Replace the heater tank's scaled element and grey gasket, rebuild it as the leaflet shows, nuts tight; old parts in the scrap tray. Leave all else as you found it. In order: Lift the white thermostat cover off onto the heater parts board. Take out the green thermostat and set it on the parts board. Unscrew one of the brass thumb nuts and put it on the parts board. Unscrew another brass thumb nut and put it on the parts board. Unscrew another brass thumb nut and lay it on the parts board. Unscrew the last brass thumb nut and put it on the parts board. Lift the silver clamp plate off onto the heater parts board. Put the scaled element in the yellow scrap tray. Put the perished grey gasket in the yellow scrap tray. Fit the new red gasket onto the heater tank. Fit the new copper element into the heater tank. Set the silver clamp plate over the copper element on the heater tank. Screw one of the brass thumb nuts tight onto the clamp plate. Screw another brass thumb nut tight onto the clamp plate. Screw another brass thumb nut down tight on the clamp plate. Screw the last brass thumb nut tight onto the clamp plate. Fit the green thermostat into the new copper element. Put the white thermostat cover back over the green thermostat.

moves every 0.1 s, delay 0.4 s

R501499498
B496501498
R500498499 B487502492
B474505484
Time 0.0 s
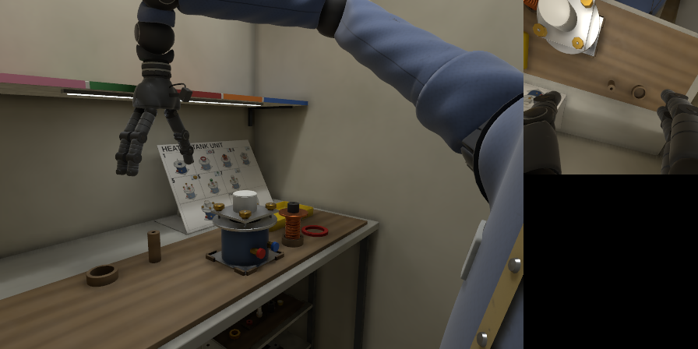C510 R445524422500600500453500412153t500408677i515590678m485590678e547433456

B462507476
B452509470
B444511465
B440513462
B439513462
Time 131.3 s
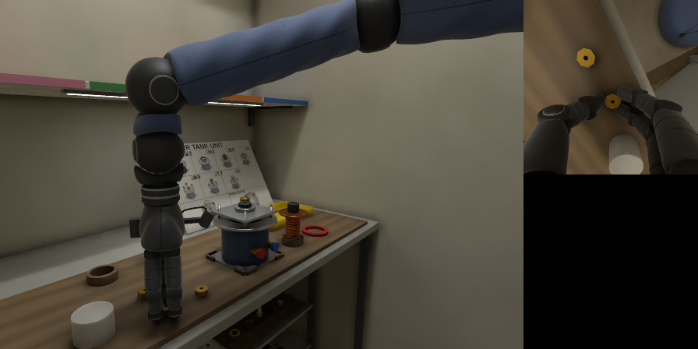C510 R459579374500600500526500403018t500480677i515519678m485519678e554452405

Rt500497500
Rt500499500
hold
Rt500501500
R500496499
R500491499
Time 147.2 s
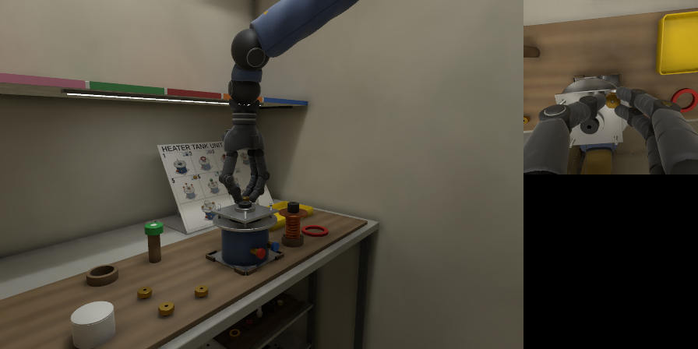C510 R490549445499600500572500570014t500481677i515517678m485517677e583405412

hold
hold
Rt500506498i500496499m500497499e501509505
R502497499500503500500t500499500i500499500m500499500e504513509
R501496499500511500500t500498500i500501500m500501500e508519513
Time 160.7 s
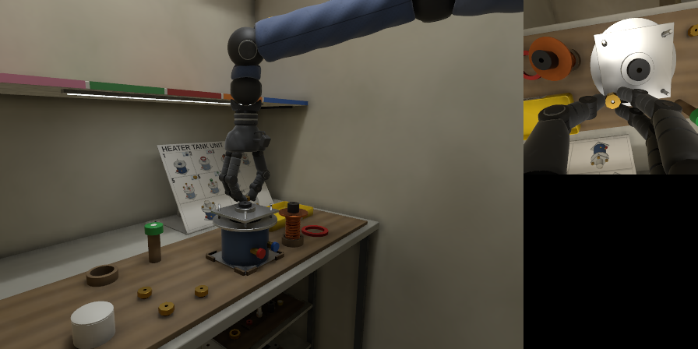C510 R491549446500600500425500434015t500481676i515519678m485518678e594430426

R500498497500450500500
R500497497501449500500
R500497497501449500500
R501497497500449499500e488485489
R501497497500448500500
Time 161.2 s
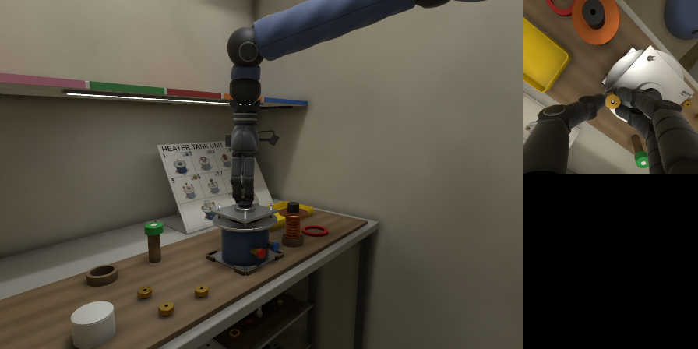C510 R491549446500600500501500400015t500481676i515518678m485518678e592424424

R501498497501446500500
R502497497501447500500e488483487
R502497497500448500500
R502498497500448500500
R502497498500450500500
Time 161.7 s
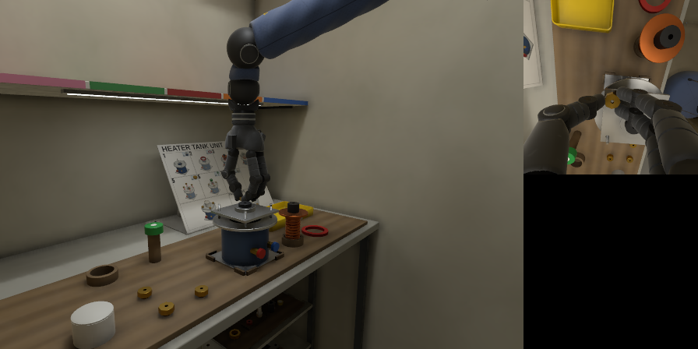C510 R490548446500600500583500444015t500480677i515518678m485517678e588415419

R502497498500452500500e492497494
R502498498501451500500e496504500
R502499498501452500500e498506502
R502499499500452500500e497505501
R502498499500455500500e497505501
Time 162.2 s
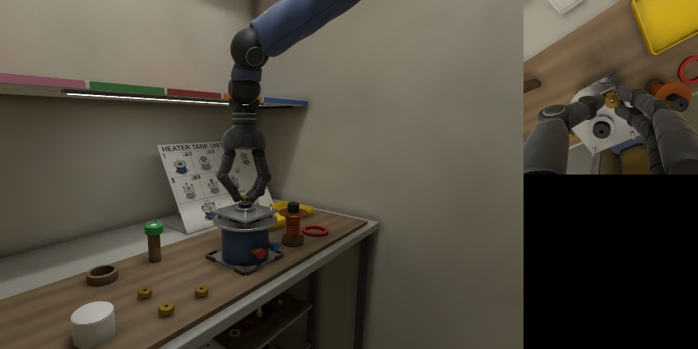C510 R490548445499600500593500536015t500480677i515518677m485517677e583405412

R502498499500470500500
R501498499500488500500e497505501
hold
hold
R501497499e498508503
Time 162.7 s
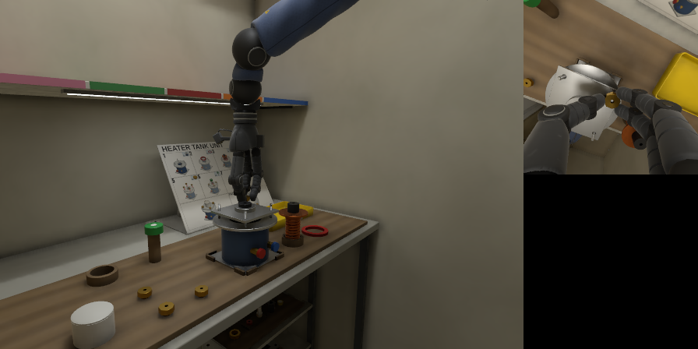C510 R491548445499600500529500596015t500480677i515518678m485517677e583404412

R501494499e501509505
R501487499e504508506
R499480497501502500500e505506506
R493478487501510500500e499504502
R484481476500519499500e490505497
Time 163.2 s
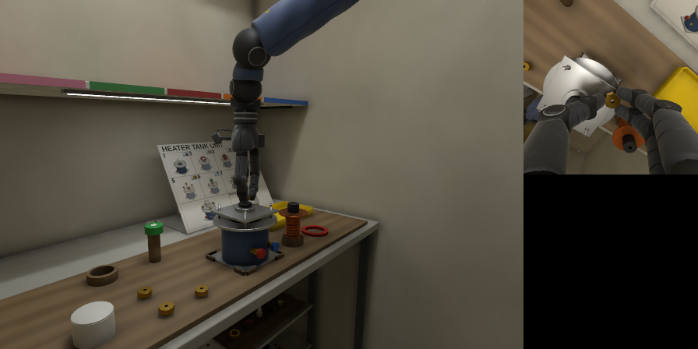C510 R491548445499600500518500598015t500480677i515518678m485517677e584405412

R478489469500530499500e483511496
R476495467500540499500
R476499466500544500500
R477499466500544500500
R477499465500545500500
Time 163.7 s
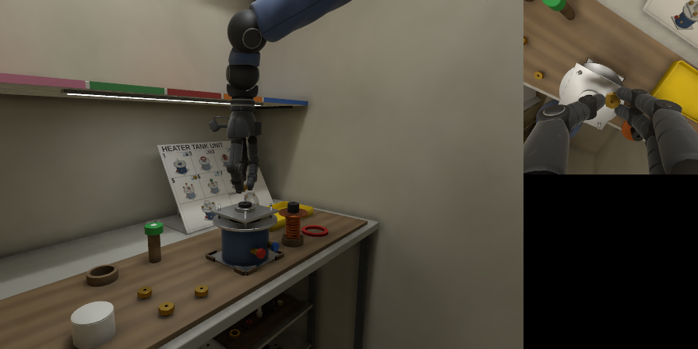C510 R488540440499600501533500594015t500480677i515518678m485517677e586405414

R477499466500544500500
R476500465500544500500e478520494
R476502467500544500500e476520492
R478509469500545500500e478525494
R482520473500544500500e481532497
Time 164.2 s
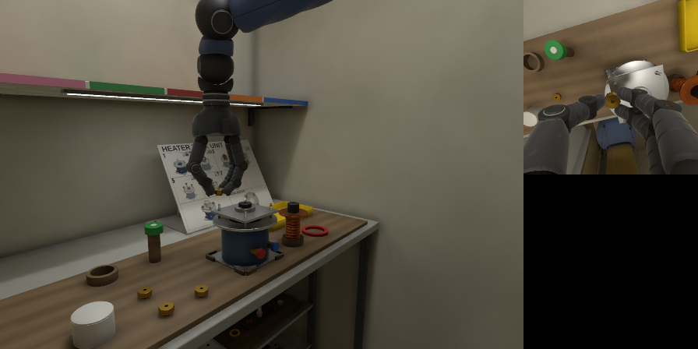C510 R475539423500600501591500542015t500480677i515518678m485517677e578414413

R486528479500544501500e483536499
R490534485500545500500e486539500
R493536489500544500500
R495537492500544500500
R498538494500544501500
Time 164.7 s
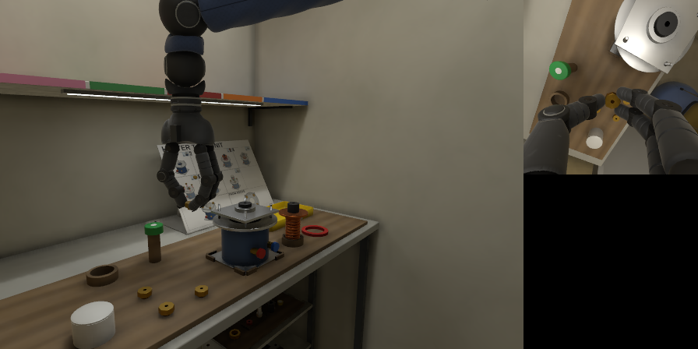C510 R462544406500600501592500461015t500480677i515518678m485517677e566425410

R499538495500543501500e495537501
R499534497500532500500e493522497
R499529497501519500500e492514495
R500521498501508501500e494512496
R501513499
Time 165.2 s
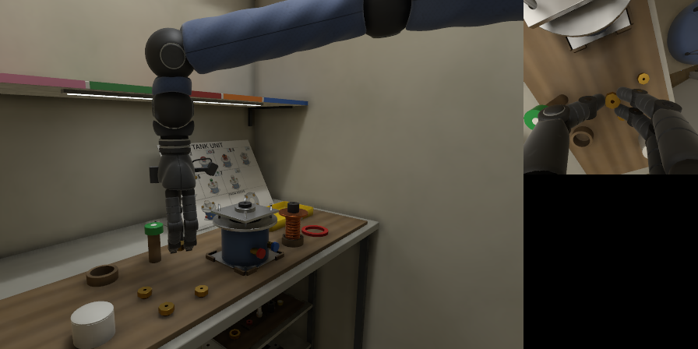C510 R459564402500600500531500405015t500480677i515518678m485517677e561447411

R500504500
R501501499500500500500
hold
hold
hold
